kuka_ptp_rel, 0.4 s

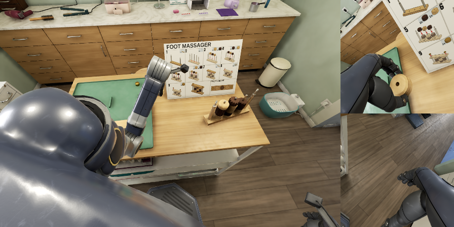R joints 35 -10 0 136 0 -100 0, 276 -329 939, -17 12 -98, 80 -56 -21, 96, tips 15 -12 123, 21 106 124, 4 106 125, -13 107 122, -28 104 102. L joints 35 27 -29 112 -13 -108 38, 458 348 1008, -1 0 -100, -63 -77 0, 41, tips 15 -19 124, 24 -75 125, 6 -75 125, -10 -43 56, -22 -41 51. Torso joints 647. Base. Head 33 56. Camera 92 40 1497, 47 31 -83, 55 -83 0

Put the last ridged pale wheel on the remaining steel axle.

R: PTP_REL {A1 0.03, A2 0.15, A3 0.03, A4 0.11, A5 0.04, A6 -0.25, A7 -0.04}
L: PTP_REL {A1 -11.92, A2 8.99, A3 -2.35, A4 -8.93, A5 2.48, A6 -1.34, A7 6.94}
L: GRIP(26.3)
SET_torso({t1 -0.8})
